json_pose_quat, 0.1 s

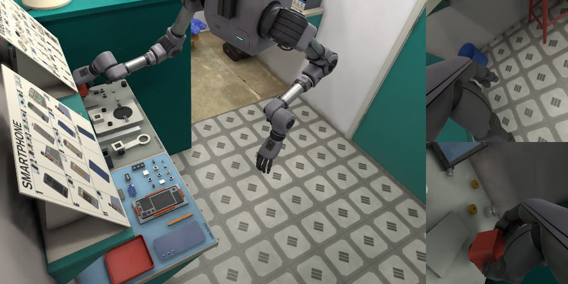R 504 -549 923, 4 -50 -86, 97 -17 15, 43, tips 14 18 124, 23 75 125, 5 76 125, -12 41 58, -27 38 54. L 82 305 826, -33 10 -94, -94 8 34, 96, tips 15 12 123, 26 -105 124, 5 -106 125, -16 -106 122, -40 -102 103. Base. Camera 900 721 1857, -50 -46 -73, -72 69 5
{"right": {"position": [0.504, -0.549, 0.923], "rotation": [0.216, 0.752, 0.605, -0.145], "gripper": 0.043, "thumb": [0.014, 0.018, 0.124], "index": [0.023, 0.075, 0.125], "middle": [0.005, 0.076, 0.125], "ring": [-0.012, 0.041, 0.058], "little": [-0.027, 0.038, 0.054]}, "left": {"position": [0.082, 0.305, 0.826], "rotation": [0.090, 0.663, -0.728, -0.152], "gripper": 0.096, "thumb": [0.015, 0.012, 0.123], "index": [0.026, -0.105, 0.124], "middle": [0.005, -0.106, 0.125], "ring": [-0.016, -0.106, 0.122], "little": [-0.040, -0.102, 0.103]}, "base": [0.000, 0.000, 0.000]}

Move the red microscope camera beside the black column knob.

{"right": {"position": [0.456, -0.528, 0.927], "rotation": [0.202, 0.756, 0.605, -0.145], "gripper": 0.028, "thumb": [0.018, 0.050, 0.115], "index": [0.022, 0.059, 0.121], "middle": [0.005, 0.060, 0.120], "ring": [-0.011, 0.042, 0.056], "little": [-0.027, 0.038, 0.053]}}
